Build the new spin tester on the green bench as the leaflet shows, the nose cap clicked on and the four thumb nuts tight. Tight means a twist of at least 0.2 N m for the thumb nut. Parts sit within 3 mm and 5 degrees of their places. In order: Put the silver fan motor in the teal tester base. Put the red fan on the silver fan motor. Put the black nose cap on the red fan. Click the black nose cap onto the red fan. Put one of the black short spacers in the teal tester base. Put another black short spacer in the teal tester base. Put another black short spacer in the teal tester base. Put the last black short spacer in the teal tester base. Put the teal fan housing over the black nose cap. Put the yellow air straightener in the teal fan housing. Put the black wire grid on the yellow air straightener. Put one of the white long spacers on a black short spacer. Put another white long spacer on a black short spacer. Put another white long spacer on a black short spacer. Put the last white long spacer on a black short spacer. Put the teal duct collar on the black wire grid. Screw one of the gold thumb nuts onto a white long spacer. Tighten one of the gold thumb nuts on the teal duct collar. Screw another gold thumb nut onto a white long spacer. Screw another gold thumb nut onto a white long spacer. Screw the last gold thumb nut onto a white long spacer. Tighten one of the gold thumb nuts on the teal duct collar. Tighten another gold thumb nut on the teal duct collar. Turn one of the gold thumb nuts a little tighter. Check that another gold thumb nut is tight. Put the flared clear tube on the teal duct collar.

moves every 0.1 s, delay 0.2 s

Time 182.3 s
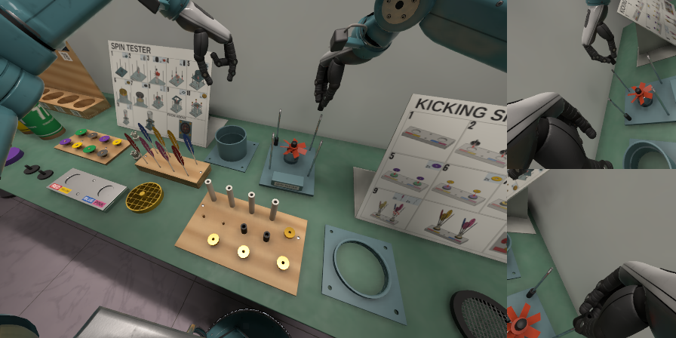C549 R545549355500600499486501599006t515535625i521556625m504557625e595517277 L478540360499600500410500457022t515479625i515427626m507456574e411519304 E512549

R504509505
R502510502
R500511501
hold
hold
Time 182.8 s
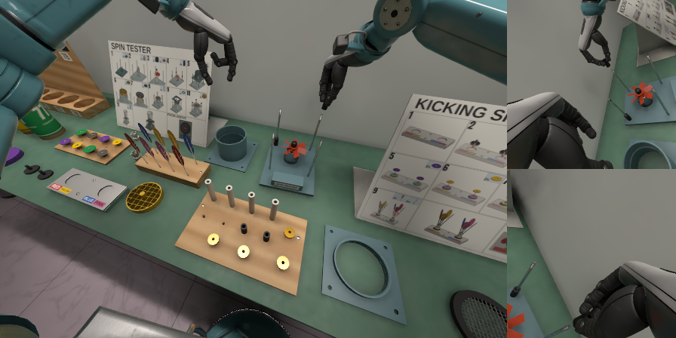C549 R549553359500600500489500599006t515535625i521556625m504557625e594519278 L478540360499600500410500457022t515479625i515427626m507456574e411519304 E512549

R500500499
hold
R500500500
R499501500500500499500
R498502500501500498500
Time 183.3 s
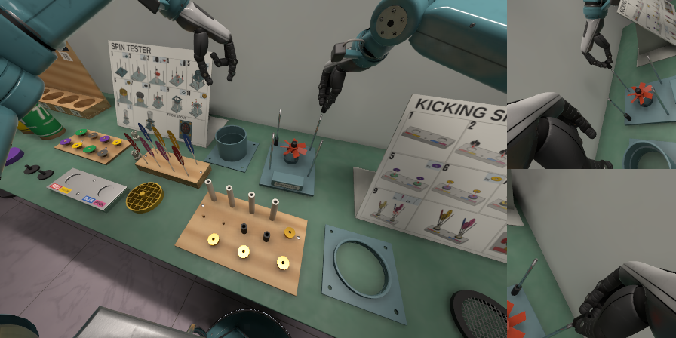C549 R549555359500600500489500599006t515535625i521556625m504557625e595520278 L478540360499600500410500457022t515479625i515427626m507456574e411519304 E512549

R498502499
R499502500500500499500
R499503500500500499500e499497499
R499503500
R500503499
